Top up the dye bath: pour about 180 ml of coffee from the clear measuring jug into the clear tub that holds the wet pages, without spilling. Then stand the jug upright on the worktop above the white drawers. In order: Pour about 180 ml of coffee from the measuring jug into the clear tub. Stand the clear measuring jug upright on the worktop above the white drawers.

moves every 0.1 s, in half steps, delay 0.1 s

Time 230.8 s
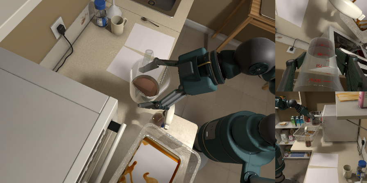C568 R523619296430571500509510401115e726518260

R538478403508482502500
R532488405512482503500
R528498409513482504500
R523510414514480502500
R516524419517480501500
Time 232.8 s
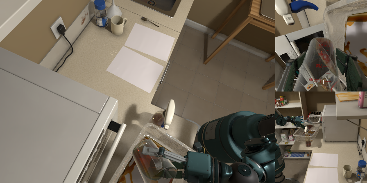C568 R531663245411543517533584456115e676508273

R502502505508500502500
R503500504
R502498501500500500500
hold
hold
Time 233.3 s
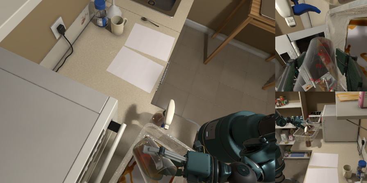C568 R531663245411542518532585459115e674508272

R501494498505500503500
R501486498513500506500
R501484498514500509500
R500486500512500508500
R501486498510500507500
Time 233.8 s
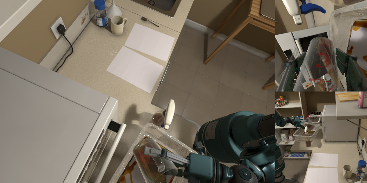C568 R531660245409536521528590467115e670509270

R501486498511502505500
R501488498511500505500
R499488497508500506500
R501488498508500506500
R501490498509500504500
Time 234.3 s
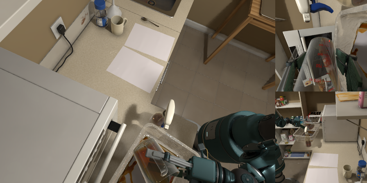C568 R531657244407529525523594476115e667509267

R501492498507500503500
R501492498507500503500
R501492498507500503500
R503492499505500504500
R501492498505500504500
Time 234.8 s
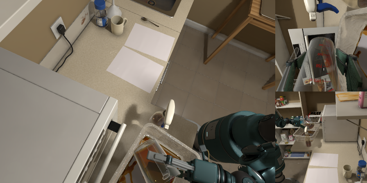C568 R532655244406524526520596483115e664509265

R501494498505500503500
R501494498505502503500
hold
R500496500504500502500
R500496500
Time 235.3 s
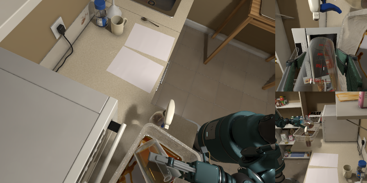C568 R532654244406521528517598487115e661509263

R501496498502500501500
R501496498502500501500
hold
hold
hold
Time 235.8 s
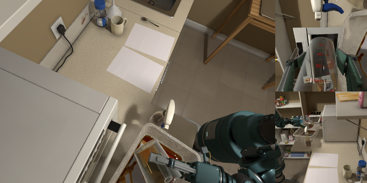C568 R532653243406520528517598488115e661509263

hold
R499504502496500498500
R498512504489500495500
R497522507478500490500
R497528507472500484500
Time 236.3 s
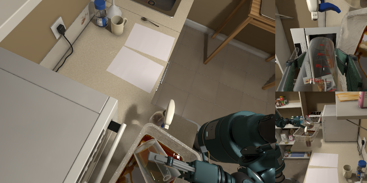C568 R532655244407524527519596482115e662509264

R497526505465500481500
R498518504459500478500
R498488504468500483500
R497458501480500491500
R497446501485502495500
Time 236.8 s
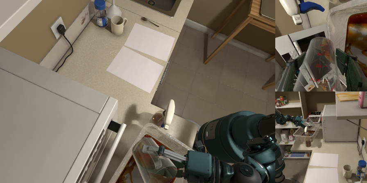C568 R530656245414548517536580452115e690509280

R496444503486502498500
R498440508483504499500
R501434516478506496500
R501432521476506495500
R503434530474508494500
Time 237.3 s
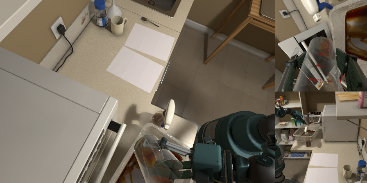C568 R530639248420559510540566436115e719516289

R507438545472512493500
R509442555469514494500
R508458562471514495500
R504476566476514495500
R502486570478516494500
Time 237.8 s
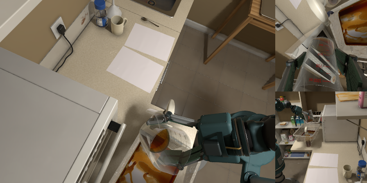C568 R532626263426567499537540416115e739523279

R500492571480516495500
R496502573482514496500
R491508575485514495500
R486512580485514495500
R485520583485516495500
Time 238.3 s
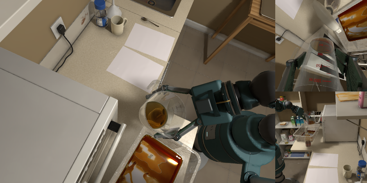C568 R530626284428570493528520406115e733521262

R480524584487516496500
R480524575491514496500
R482520560495510496500
R487514540499508497500
R492510525501506498500
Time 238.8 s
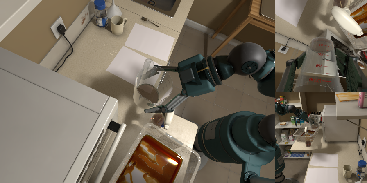C568 R525632302429570493519509402115e716515257

hold
hold
hold
R500500500
R498500504
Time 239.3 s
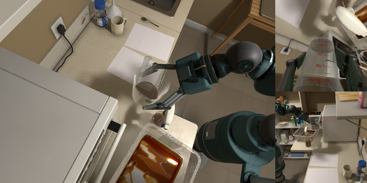C568 R525633303429570494518510402115e715515257

R497504512498502499500
R492508521
R486512533498504499500
R482518547496508498500
R474526559498508499500
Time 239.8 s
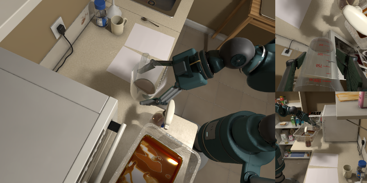C568 R522636311429570494515507401115e706513259

R469532569501510498500
R463536578503512499500
R459538582504512497500
R456542583502512496500
R454542582502512496500
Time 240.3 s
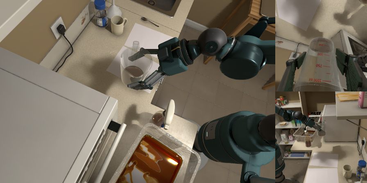C568 R512646330429570499507506400115e686509266

R453542580504512497500
R452544577504512497500
R450544578503512499500
R448544577501512498500
R447546574502512496500
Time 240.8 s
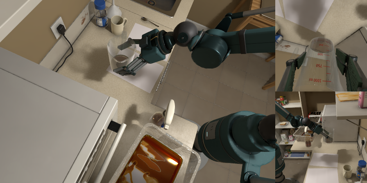C568 R497660354429570507497506400115e654510285

R446546572504512497500
R445546569503510499500
R442546570501510498500
R442548570501512498500
R441550567501512498500
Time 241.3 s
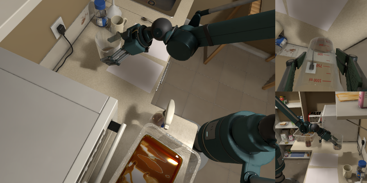C568 R481674374431571513487506401115e631518301

R440550565503512499500
R442552561502512501500
R447552556502512501500
R449550551501512498500
R460548538501512498500
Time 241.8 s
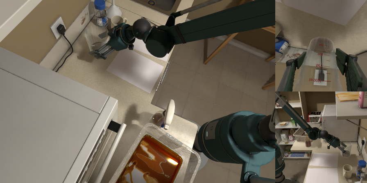C568 R465689391432571521477506403115e610530314

R474546523503510499500
R489540508
R497532501501502498500
R501522498
R499514497
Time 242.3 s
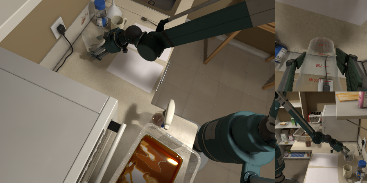C568 R462700395433570525472507404115e602536319

hold
hold
R500500500500500500500
hold
hold
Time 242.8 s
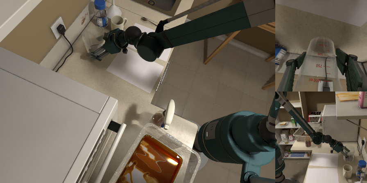C568 R462700395433571524472507404115e602536319

hold
hold
hold
hold
hold
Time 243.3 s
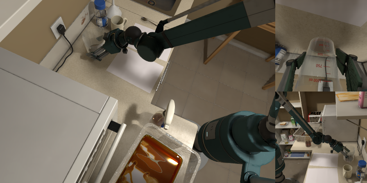C568 R462700395433571524472507404115e602536319

hold
R500500500500500500520
hold
hold
hold
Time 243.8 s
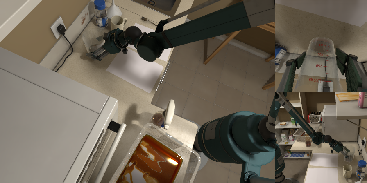C568 R462700395433571524472507404115e602536319

hold
hold
hold
hold
R503498499
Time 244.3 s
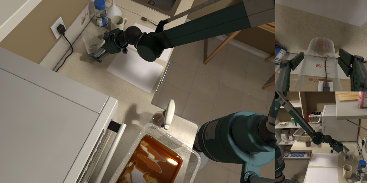C568 R462700395433571524472507404136e602536319

R511490496
R524478491
R538462485
R549446481
R559434479
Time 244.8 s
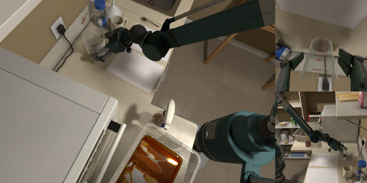C568 R468693392433571524472507404136e607532316

R561430478500500500510
R561424478
R558426481502500501526
R547432485
R535444488499500502509
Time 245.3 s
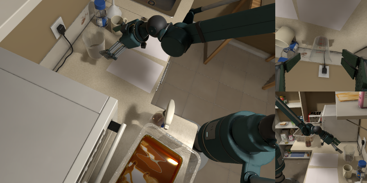C568 R485673386434571524472507404161e629519303

R521460492
R511476496
R503490499
R502498501502500501500
R500500500
